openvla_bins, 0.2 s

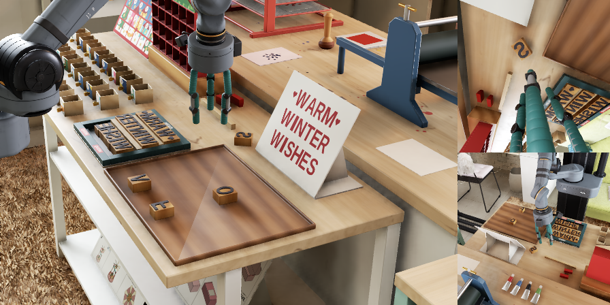R -43 -91 1771, -2 79 62, 1 62 -79, 58. Base. Camera 766, 1 -90 -44

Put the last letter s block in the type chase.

166 130 126 128 143 137 116 128 128 128
